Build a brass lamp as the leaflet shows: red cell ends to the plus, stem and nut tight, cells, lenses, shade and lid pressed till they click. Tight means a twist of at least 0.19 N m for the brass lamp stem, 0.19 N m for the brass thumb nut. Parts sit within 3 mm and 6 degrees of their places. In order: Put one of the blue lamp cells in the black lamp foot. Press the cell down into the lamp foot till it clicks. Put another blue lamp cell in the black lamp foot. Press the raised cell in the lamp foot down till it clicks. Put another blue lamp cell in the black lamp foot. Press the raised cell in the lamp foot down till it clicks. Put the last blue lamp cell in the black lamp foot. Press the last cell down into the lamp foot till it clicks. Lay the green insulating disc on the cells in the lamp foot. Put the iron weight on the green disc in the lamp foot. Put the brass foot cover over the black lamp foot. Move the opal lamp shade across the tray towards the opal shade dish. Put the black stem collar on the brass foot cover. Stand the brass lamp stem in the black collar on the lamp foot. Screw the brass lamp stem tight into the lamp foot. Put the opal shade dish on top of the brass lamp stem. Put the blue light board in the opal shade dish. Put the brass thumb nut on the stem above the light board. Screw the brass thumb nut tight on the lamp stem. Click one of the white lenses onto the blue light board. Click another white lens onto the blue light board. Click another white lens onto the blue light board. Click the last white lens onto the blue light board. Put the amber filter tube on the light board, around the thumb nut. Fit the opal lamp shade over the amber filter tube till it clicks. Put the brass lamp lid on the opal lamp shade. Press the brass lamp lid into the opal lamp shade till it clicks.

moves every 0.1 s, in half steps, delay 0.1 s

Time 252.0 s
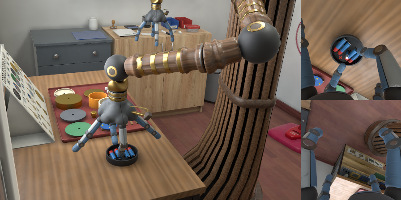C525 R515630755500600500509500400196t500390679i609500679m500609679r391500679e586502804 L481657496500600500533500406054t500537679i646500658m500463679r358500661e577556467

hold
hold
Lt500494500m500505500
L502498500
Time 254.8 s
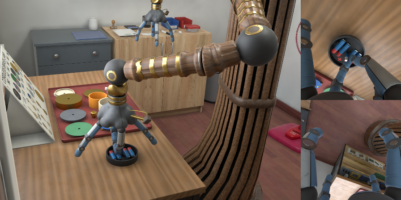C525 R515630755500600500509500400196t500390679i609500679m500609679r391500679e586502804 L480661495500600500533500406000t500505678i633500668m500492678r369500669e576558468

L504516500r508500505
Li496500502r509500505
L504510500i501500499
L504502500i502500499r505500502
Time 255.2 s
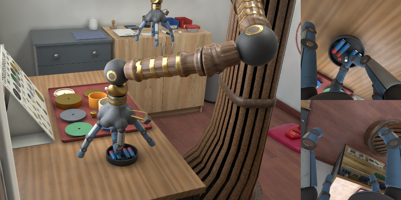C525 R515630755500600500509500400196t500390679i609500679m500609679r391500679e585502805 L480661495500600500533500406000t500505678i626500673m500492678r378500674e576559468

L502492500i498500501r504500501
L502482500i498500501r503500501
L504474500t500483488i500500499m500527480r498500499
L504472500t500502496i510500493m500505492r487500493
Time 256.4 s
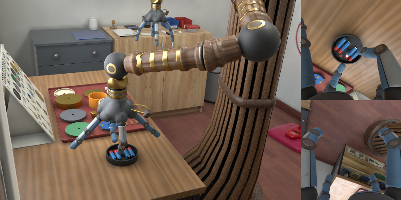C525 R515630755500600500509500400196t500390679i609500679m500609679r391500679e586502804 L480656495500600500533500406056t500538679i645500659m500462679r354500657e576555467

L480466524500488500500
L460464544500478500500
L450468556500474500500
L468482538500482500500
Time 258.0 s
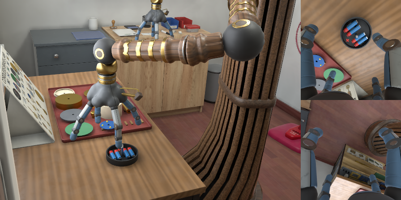C525 R515630755500600500509500400196t500390679i609500679m500609679r391500679e586502804 L471648505500600500549500413175t500599682i616500676m500403683r382500676e566555469

Lt500506498
hold
L500500502t500495499i497500500m500501499r503500500
L488500514500494500500t500487500i491500500m500507499r509500500
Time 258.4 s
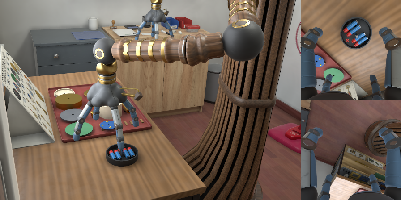C525 R515630755500600500509500400196t500390679i609500679m500609679r391500679e586502804 L471648505500600500549500413195t500611679i610500679m500391679r390500678e566555468

L474500530500486500500t500488500i488500500m500511500r513500500
L460502546500478500500t500491500i488500500m500512500r512500500e446512516
L448504558500472500500t500494500i488500500m500512500r512500500e434516522
L442504566500468500500t500495500i488500500m500511500r512500500e424522530
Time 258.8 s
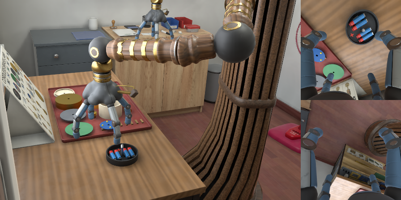C525 R515630755500600500509500400196t500390679i609500679m500609679r391500679e586502804 L465648511500600500558500418175t500597679i597500679m500402679r403500679e559557471

L440504568500468502500t500495500i488500500m500511500r512500500
L440504568498468502500t500494500i488500500m500512500r512500500
L442506566498468502500t500493500i488500500m500512500r512500500
L444512564500470502500t500492500i488500500m500512500r512500500
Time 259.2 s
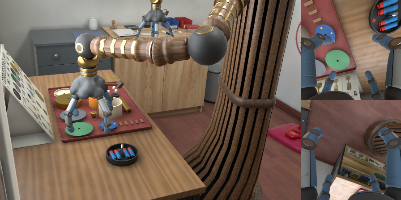C525 R515630755500600500509500400196t500390679i609500679m500609679r391500679e586502804 L452649526500600500576499435153t500590679i582500679m500417679r418500679e543562478

L450518556500472502500t500491500i489500500m500512500r511500500e440520542
L466526538500482502500t500490500i495500500m500505500r505500500
L484530518500492502500t500490500i496500500m500505500r504500500
L496520504t500491500
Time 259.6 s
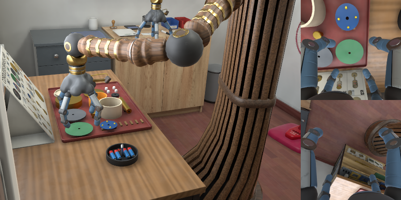C525 R515630755500600500509500400196t500390679i609500679m500609679r391500679e586502804 L440654538501600499588499452129t500578679i569500679m500430679r431500679e530567487

Lt500501500i496500500m500504500r504500500
Lt500494499i486500498m500514498r514500498
L502498500t500496500i500500499m500501500r500500501
Lt500491499i494500499m500507499r506500499
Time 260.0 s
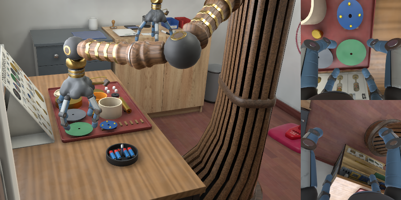C525 R515630755500600500509500400196t500390679i609500679m500609679r391500679e586502804 L440656539500600499588500453116t500572679i563500678m500436679r436500678e529569488

Lt500499500i507500501m500493501r493500501
L502508498
L500528496
L500540496m500498500r498500500
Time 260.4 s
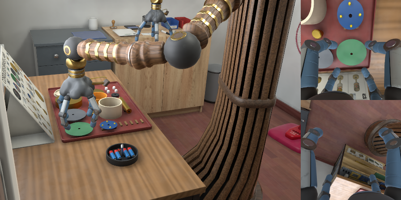C525 R515630755500600500509500400196t500390679i609500679m500609679r391500679e586502804 L440657539500600500588500453112t500566679i565500679m500435679r435500679e529569488

L502540496
L502530498
L502514500
L502506500500500500500t500498500i498499500m500502500r502500500
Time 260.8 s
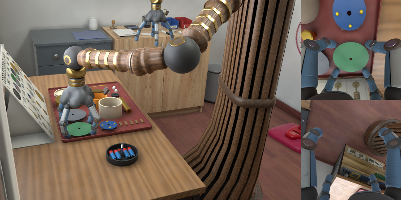C525 R515630755500600500509500400196t500390679i609500679m500609679r391500679e586502804 L439665538500600500588500453114t500567679i567501678m500433679r433500679e530573490

Lt500492500i492499500m500505500r508500500e494496502
Lt500490500i490499500r510500500
Lt500495500i495499500m500505500r505499500
Lt500497500i495500500m500505500r505499500
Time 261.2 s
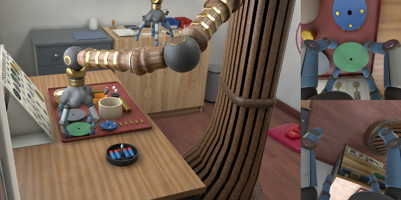C525 R515630755500600500509500400196t500390679i609500679m500609679r391500679e586502804 L439665538500600500588500453104t500560679i564500678m500436679r437501679e529573490

Lt500501500i496500500m500501500r505499500
hold
Li496500500r500499500
hold
Li496500500
L504504498i499500500r501500500
Lt500497500i496500500m500505500r505500500
L504502498
Li495500500
Lt500497499m500505499r505500499
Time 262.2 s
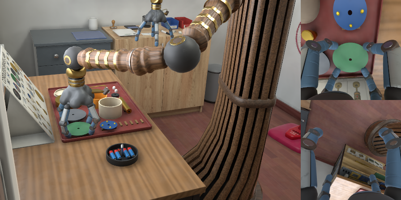C525 R515630755500600500509500400196t500390679i609500679m500609679r391500679e586502804 L439665538500600500588500453102t500559679i561500678m500437679r440500679e530573490

L504500498
hold
L502498498
hold
L502496498
L502494500
L502492500
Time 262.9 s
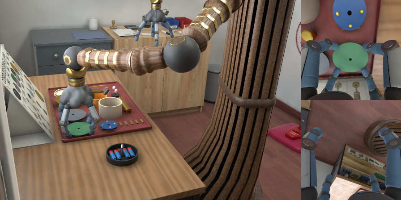C525 R515630755500600500509500400196t500390679i609500679m500609679r391500679e586502804 L439665538500600500588500453101t500558679i560500679m500438679r440500679e529572490

L502490500
L502482498
L506476496
L516472486500502500500
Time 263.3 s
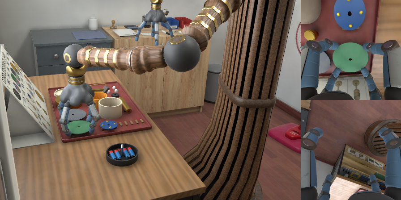C525 R515630755500600500509500400196t500390679i609500679m500609679r391500679e586502804 L439662538500600500588500453101t500558679i560500679m500438679r440500679e529571489

L526472476500504500500
L538474464500504500500
L548476456502506500500e546482466
L552480450502508500500e552480464
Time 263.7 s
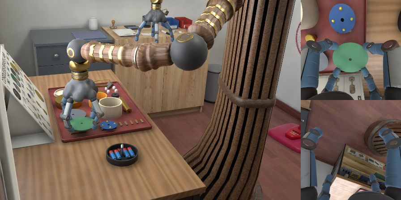C525 R515630755500600500509500400196t500390679i609500679m500609679r391500679e586502804 L445656534500600499587500451101t500558679i560500679m500438679r440500679e535569484

L556484448500508498500
L558486448500508498500
L556488448500506498500
L556488448500506498500
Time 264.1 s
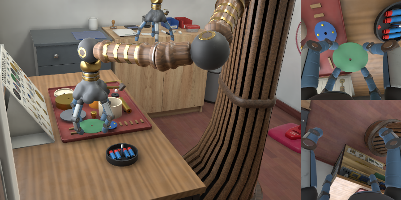C525 R515630755500600500509500400196t500390679i609500679m500609679r391500679e586502804 L457653522500600500584500445101t500558678i560500679m500438679r440500679e549565476

L558488448500508500500e562480476
L558488446500508500500e564476476
L558488446500508498500
L556490448500506498500
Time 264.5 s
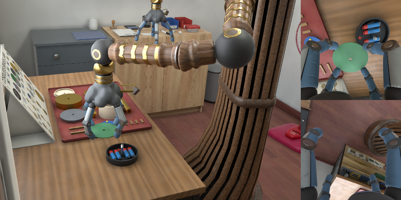C525 R515630755500600500509500400196t500390679i609500679m500609679r391500679e586502804 L469650511499600500581500441101t500558678i560500679m500438679r440500679e564561471

L554494450500506500500
L548500458500506500500
L540506464500506498500
L528516476
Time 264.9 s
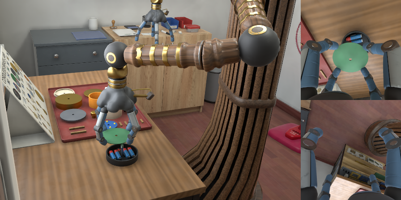C525 R515630755500600500509500400196t500390679i609500679m500609679r391500679e586502804 L481649500499600500577501437101t500558678i560500679m500438679r440500679e578558468

L514522486
L506516496
hold
hold
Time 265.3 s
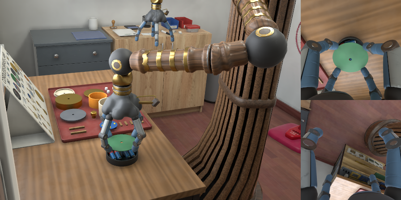C525 R515630755500600500509500400196t500390679i609500679m500609679r391500679e586502805 L484653497500600500576500435101t500558678i560500679m500438679r440500679e582559468

hold
hold
L502500498
L504502498
L504504500
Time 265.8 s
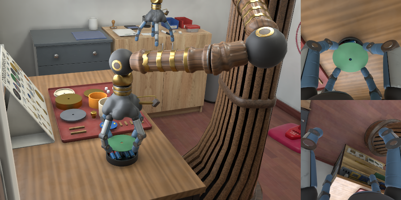C525 R515630755500600500509500400196t500390679i609500679m500609679r391500679e586502804 L485653496500600500576500435101t500558678i560500679m500438679r440500679e582559468

L502506500
L502508500
L502506500
L502502500
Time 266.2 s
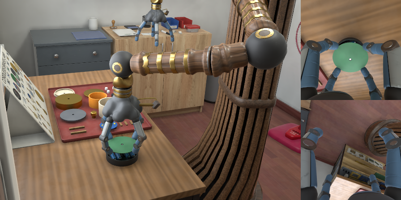C525 R515630755500600500509500400196t500390679i609500679m500609679r391500679e586502804 L485655496500600500576500435101t500558678i560500679m500438679r440500679e582560469

L502500500
hold
hold
L502504500
L502508502
